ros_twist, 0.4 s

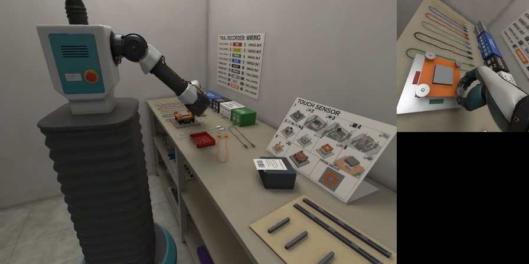R 421 -456 77, 0 1 -100, 98 -22 -1, 18, tips 13 29 124, 24 62 125, 6 62 125, -10 41 58, -21 41 53. Base. Camera -892 -301 534, 90 -13 -41, -15 -99 -1

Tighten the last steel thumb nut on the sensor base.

twist: {linear: {x: 0.001, y: 0.001, z: 0.000}, angular: {x: -0.01, y: 0.00, z: -1.86}}
gripper: {position: 0.003}
thumb: {thumb_x: 0.003, thumb_y: 0.007, thumb_z: -0.003}
index: {index_x: -0.001, index_y: -0.002, index_z: -0.001}
middle: {middle_x: 0.000, middle_y: 0.000, middle_z: 0.000}
ring: {ring_x: -0.002, ring_y: 0.004, ring_z: -0.002}
little: {little_x: -0.001, little_y: 0.002, little_z: -0.002}
cmd_vel: {linear: {x: 0.000, y: 0.000}, angular: {z: 0.000}}
